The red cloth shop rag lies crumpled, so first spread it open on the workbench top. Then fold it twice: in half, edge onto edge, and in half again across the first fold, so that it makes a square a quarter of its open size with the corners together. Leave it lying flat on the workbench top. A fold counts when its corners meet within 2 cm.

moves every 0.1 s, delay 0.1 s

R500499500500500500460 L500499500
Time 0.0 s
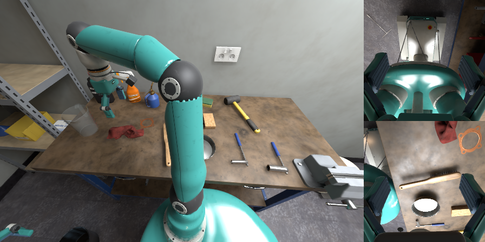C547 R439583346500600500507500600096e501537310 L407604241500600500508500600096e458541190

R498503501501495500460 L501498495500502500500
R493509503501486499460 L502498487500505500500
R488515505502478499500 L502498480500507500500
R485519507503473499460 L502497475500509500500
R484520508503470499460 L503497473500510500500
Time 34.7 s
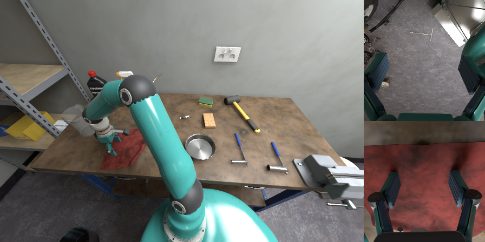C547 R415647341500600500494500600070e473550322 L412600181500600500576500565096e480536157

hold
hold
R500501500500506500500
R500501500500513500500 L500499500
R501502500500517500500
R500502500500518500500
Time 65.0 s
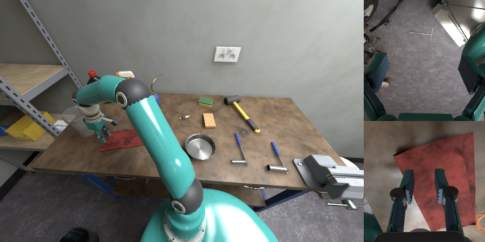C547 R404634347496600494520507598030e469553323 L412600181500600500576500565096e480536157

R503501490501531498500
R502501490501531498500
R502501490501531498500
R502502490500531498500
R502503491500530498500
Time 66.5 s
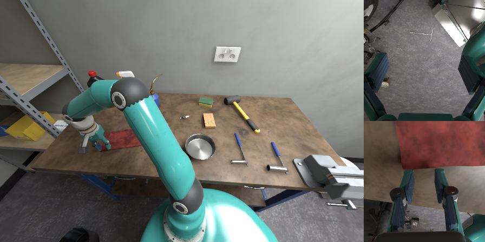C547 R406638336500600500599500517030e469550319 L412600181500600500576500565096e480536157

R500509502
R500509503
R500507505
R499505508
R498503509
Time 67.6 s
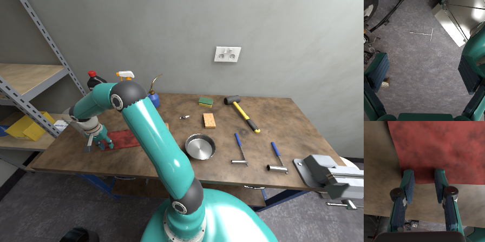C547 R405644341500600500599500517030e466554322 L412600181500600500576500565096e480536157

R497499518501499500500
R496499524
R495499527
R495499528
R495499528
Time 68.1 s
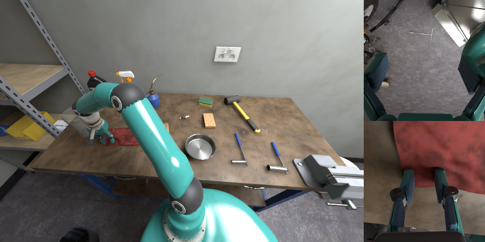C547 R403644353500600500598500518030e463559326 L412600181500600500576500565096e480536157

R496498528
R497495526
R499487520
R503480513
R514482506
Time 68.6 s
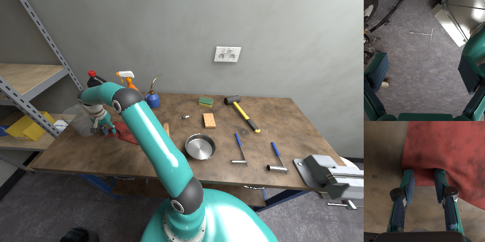C547 R401641365500600500598500518030e461564330 L412600181500600500576500565096e480536157

R524489502
R529493500
R529494499
R528494499
R528494499
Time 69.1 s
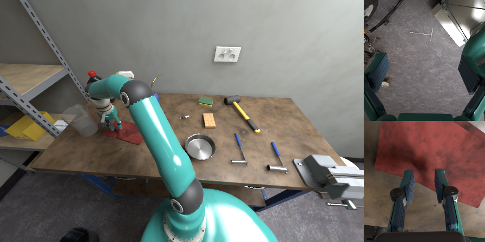C547 R414636366500600501598500518030e473555328 L412600181500600500576500565096e480536157

R528494499
R528494499
R528493499
R528494499
R526494499
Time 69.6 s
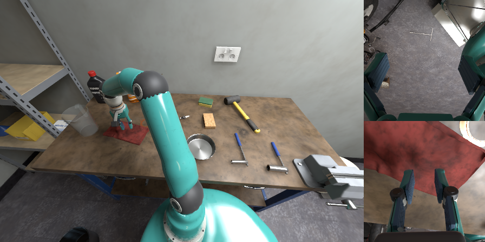C547 R429633366500600501598500518030e484548325 L412600181500600500576500565096e480536157

R523495499
R513497499
R504498500
R500499500
hold
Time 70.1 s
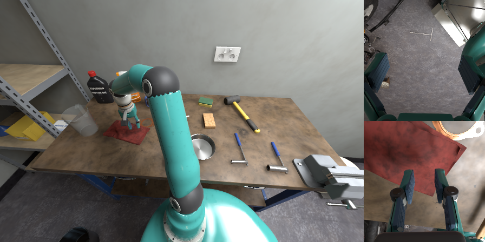C547 R437632366500600501598500518030e488545323 L412600181500600500576500565096e480536157

R501500501500501501500
R502504505500507502500
R504508509500513503500
R505510512500516504500
R506510512500516504500
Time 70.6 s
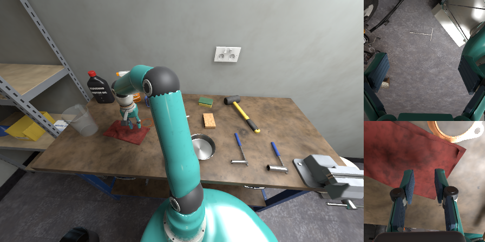C547 R438635368497600501600503505030e489546325 L412600181500600500576500565096e480536157

R506511511500516504500
R505511511500516504500
R505512509500513503500
R506512506500509502500
R510509503
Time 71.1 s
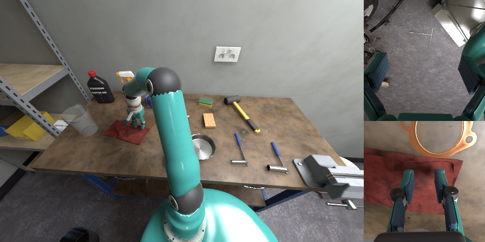C547 R441642374491600502597510477030e489548328 L412600181500600500576500565096e480536157

R513505500500501501500
R513502499
R511502499
R506501499
hold
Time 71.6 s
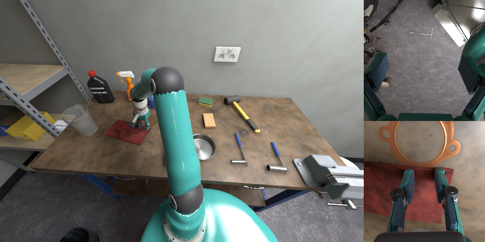C547 R447645374489599502596511475029e492547327 L412600181500600500576500565096e480536157

hold
hold
R497487499500500499515
R491474498
R475476495499501497500
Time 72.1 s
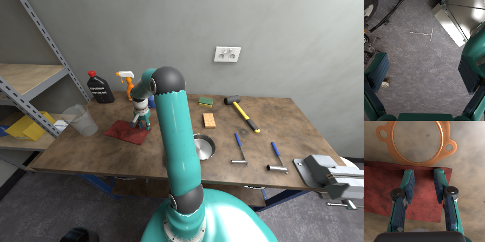C547 R446641374490599503596510475030e492546325 L412600181500600500576500565096e480536157

R460486491498503495500
R456493490498503495500
R461494491499502495500
R470494492499501496500
R477496494499501498500
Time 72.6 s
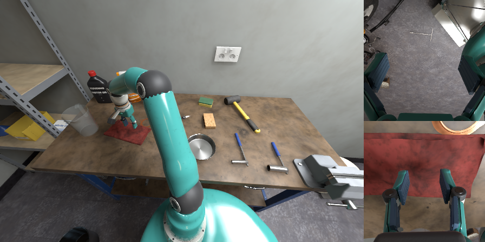C547 R426635369499600500596501471045e479551328 L412600181500600500576500565096e480536157

R488498497500501499500
R496499499
hold
hold
hold
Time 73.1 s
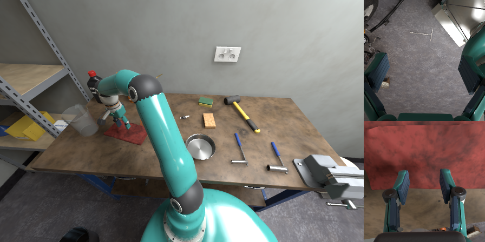C547 R421634368501600500595499470045e476553328 L412600181500600500576500565096e480536157

hold
R503508500
R505518500499501501500
R505521500
R503519500500501500500
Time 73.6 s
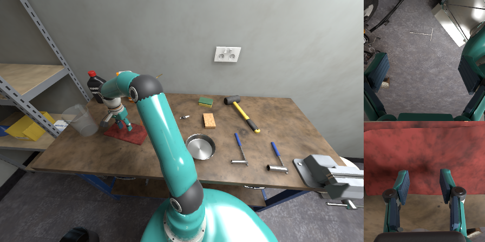C547 R423641368500600499595500469045e476554329 L412600181500600500576500565096e480536157

R502515499
R501511499
R500505500
hold
hold
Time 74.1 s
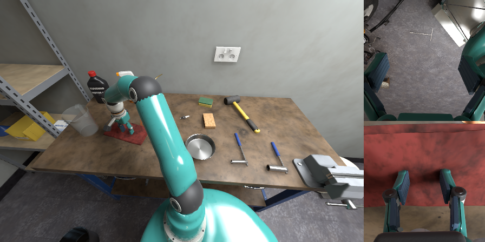C547 R423646368500600500595500469045e475555331 L412600181500600500576500565096e480536157

hold
R500501499500500500490
R500502498500500500490
R499502497500500500490
R499502497500500500490
R499503498500500500490
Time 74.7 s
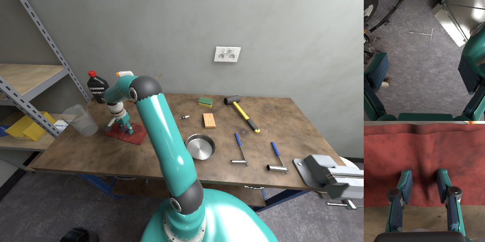C547 R423645368500600500595500469034e475555330 L412600181500600500576500565096e480536157

R500503499499500500490
R500503499499500500490
R500503500500500500490
R500503500500500500492
R501503500500500500494
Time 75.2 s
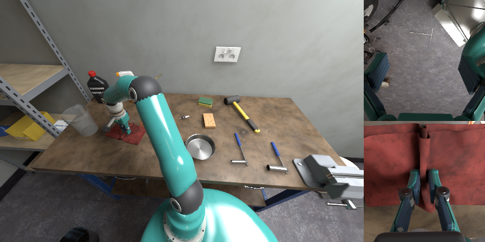C547 R423645367500600500595500468010e475555330 L412600181500600500576500565096e480536157

hold
R500502500
hold
hold
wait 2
R499490500
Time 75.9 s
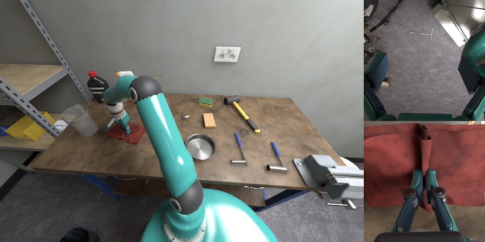C547 R423645367499600500595501468004e475555330 L412600181500600500576500565096e480536157

R496477499
R493466498
R490461496
R486461496
R482463495
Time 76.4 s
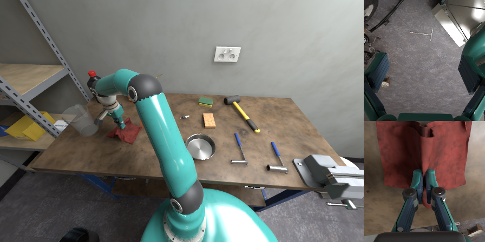C547 R418628366499600500595501469004e476552327 L412600181500600500576500565096e480536157

R482468495
R483473496
R486479496
R490484497
R495490498
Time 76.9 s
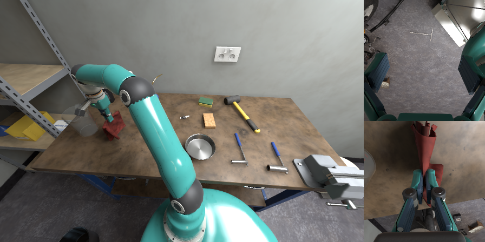C547 R410615363500600500595500468004e471553325 L412600181500600500576500565096e480536157

hold
R500499500
hold
hold
hold
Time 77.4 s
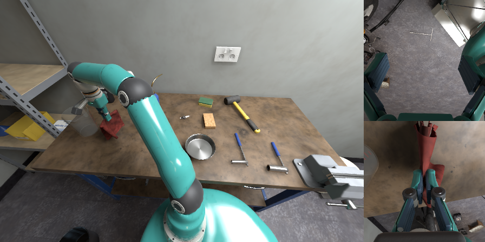C547 R409614363500600500595500468004e470554325 L412600181500600500576500565096e480536157

hold
hold
hold
hold
hold
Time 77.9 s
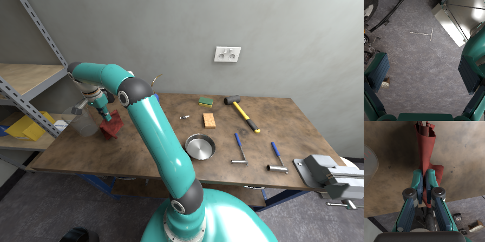C547 R409614363500600500595500468004e470554325 L412600181500600500576500565096e480536157

hold
hold
hold
hold
hold
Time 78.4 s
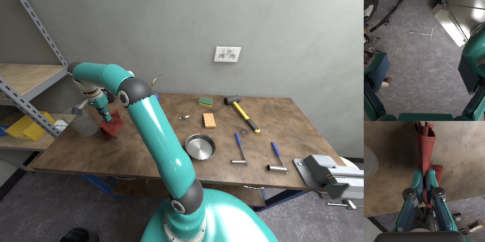C547 R409614363500600500595500468004e470554325 L412600181500600500576500565096e480536157

hold
hold
hold
hold
hold
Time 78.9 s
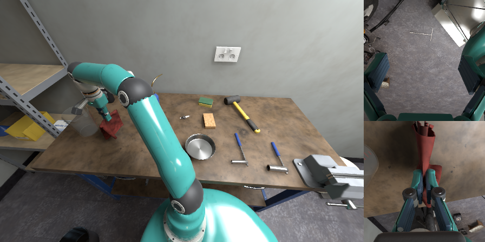C547 R409614363500600500595500468004e470554325 L412600181500600500576500565096e480536157

hold
hold
R513499494500498500500
R526498488500496500500
R533496485500495500500
R535497484500494500500
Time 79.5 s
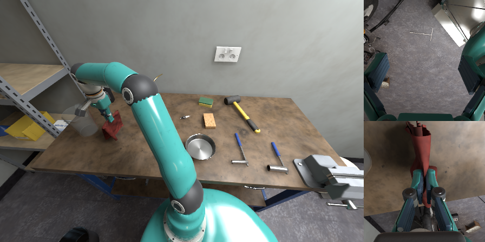C547 R416614360500600500596500472004e479547322 L412600181500600500576500565096e480536157

R535498483500494500500
R535498483499495499500
R535498483499495499500
R535498484500494500500
R535498484500494500500
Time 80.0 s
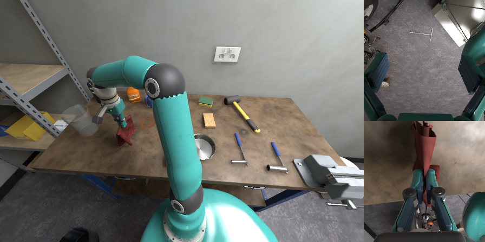C547 R435614350500600500599500483004e497539313 L412600181500600500576500565096e480536157

R535497483500495499500
R535498483499495499500
R533499484499494499500
R525506486500495496500
R514513489500496493500
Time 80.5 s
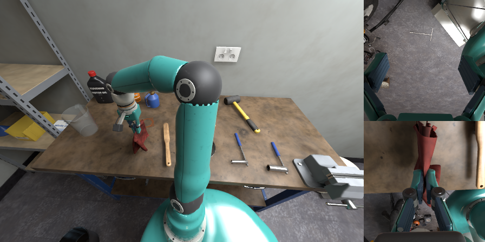C547 R453614341500600500600500493003e512535304 L412600181500600500576500565096e480536157

R495516494499498488500
R478516499499499485500
R469517501499500483500
R469518501499500483500
R470520501499500485500
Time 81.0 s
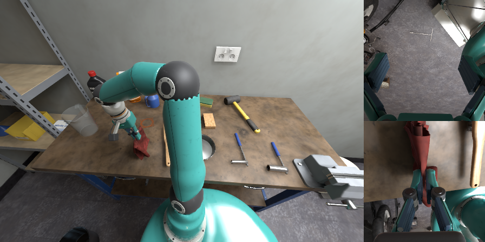C547 R446623339526597499597474496003e489541316 L412600181500600500576500565096e480536157

R471522501500500486500
R472523501500500485500
R473523500500500485500
R474523500500500487500
R476522501500500490500
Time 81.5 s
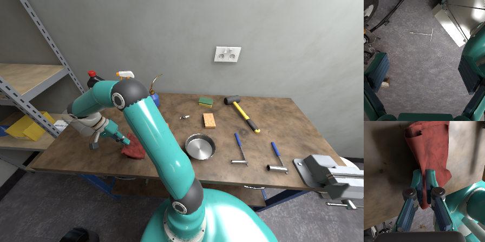C547 R430636340552585498585448497003e460558322 L412600181500600500576500565096e480536157

R480519501499500492500
R485515500499500494500
R493508500500499497500
R499502500
hold
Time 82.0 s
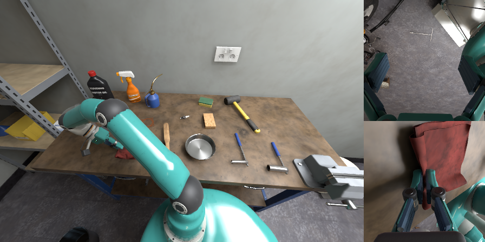C547 R422644340562578497578438498003e449570323 L412600181500600500576500565096e480536157

hold
hold
hold
R500498500500500500521
hold
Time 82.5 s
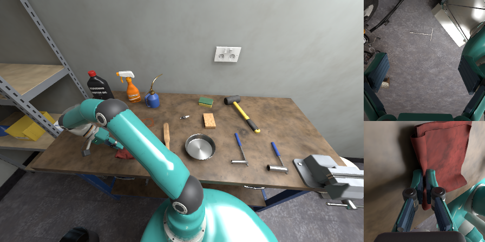C547 R422644340562579498579438498003e449569323 L412600181500600500576500565096e480536157

hold
hold
R500501500
hold
R498497500
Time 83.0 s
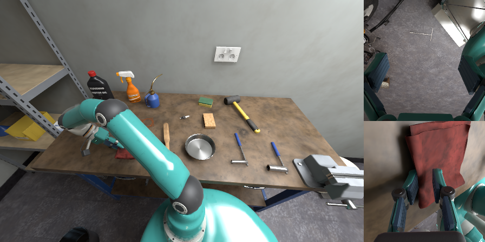C547 R422644340562579498579438497023e449570323 L412600181500600500576500565096e480536157

R488490500500501500500
R480482500501501503500
R482475500501500511500
R491471499501500518500
R504471495501500521500
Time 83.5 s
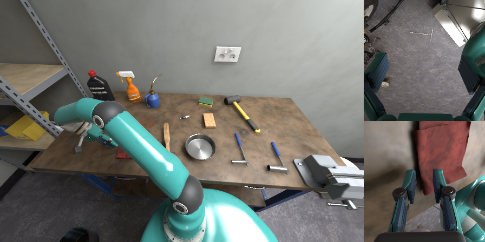C547 R415636340553585498585447496025e452564320 L412600181500600500576500565096e481536157

R514475491501500521500
R521479488501500521500
R524482486500500520500
R524484487500500518500
R520487489500500515500
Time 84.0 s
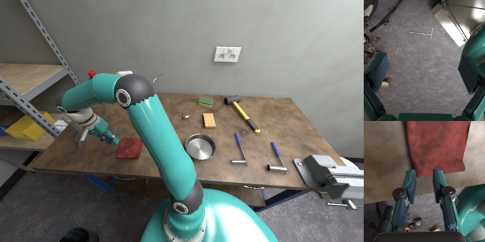C547 R423625335517599500599483496024e482542316 L412600181500600500576500565096e480536157

R516490491500500512500
R511492493500500509500
R506495497
R502498499
hold
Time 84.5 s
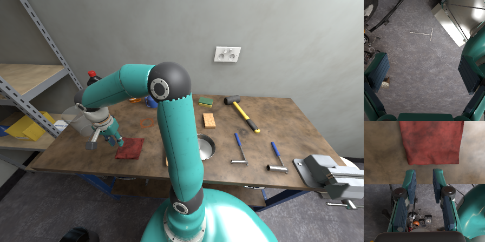C547 R430621331500600501600500496025e495538312 L412600181500600500576500565096e480536157

hold
R506508498500500500515
R512518496
R515523495
R515523495
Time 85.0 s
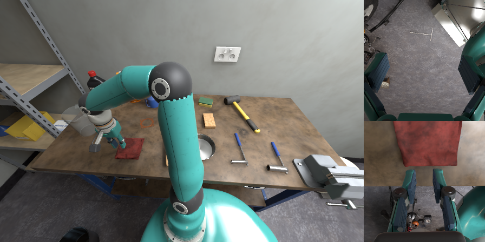C547 R433627330500600500600500496029e496538312 L412600181500600500576500565096e480536157

R514524496499500500500
R513525496
R508524498
R503521499
R501516500
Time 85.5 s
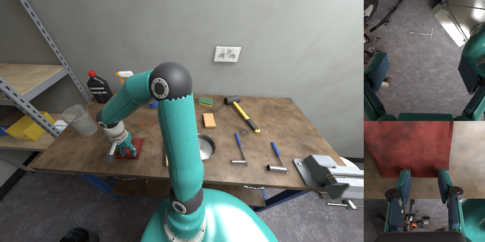C547 R439641328500600499600500496040e494539314 L412600181500600500576500565096e480536157

R501511500
R501505500
hold
hold
R501485501500500500504
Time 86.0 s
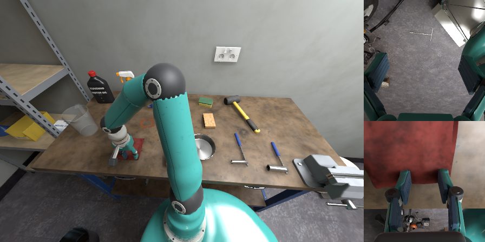C547 R439645328500600500600500496040e492540315 L412600181500600500576500565096e480536157

R502469503501500500500
R506460514
R510460525
R512465530
R511471528
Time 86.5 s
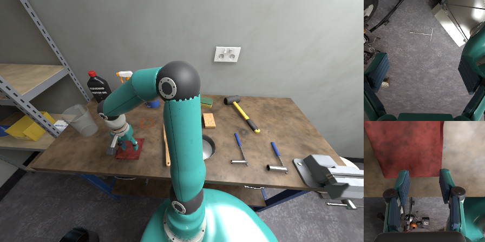C547 R442628335500600500600500496043e502537310 L412600181500600500576500565096e480536157

R509477522
R507482517
R504490510
R502496504
hold
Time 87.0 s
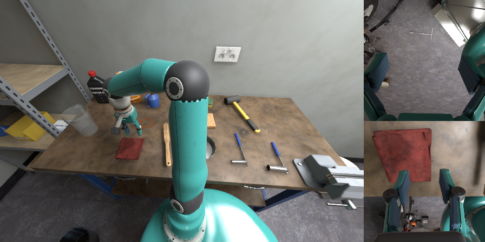C547 R446619345500600500600500496043e504537310 L412600181500600500576500565096e480536157

hold
R497508502500496501486
R493517504500491502500
R492520506499490503500
R492520506499490503500
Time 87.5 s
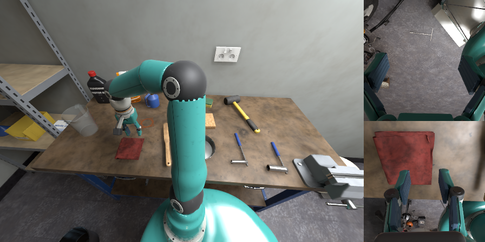C547 R444624346498600500600502505032e501538312 L412600181500600500576500565096e480536157

R492519505500489503500
R492519505500489503500
R492519505500490503500
R493520506500490503500
R495520505500491503500
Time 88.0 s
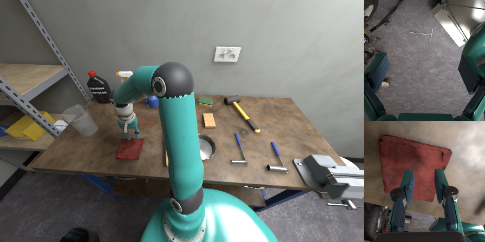C547 R439635349493600498597507524030e495541317 L412600181500600500576500565096e480536157

R498519504499494503500
R505514505500497502500
R512509505
R514505504
R511503503500500500500
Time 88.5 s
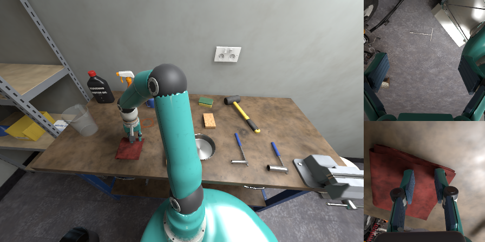C547 R441644352490599497594511532029e494542320 L412600181500600500576500565096e480536157

hold
R502501501
hold
hold
R500500500500500500505
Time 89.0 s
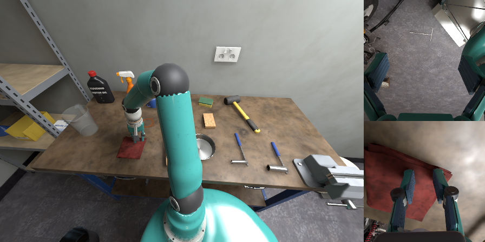C547 R443644353490599497594511532029e494542320 L412600181500600500576500565096e480536157

hold
hold
hold
hold
hold
R500498500
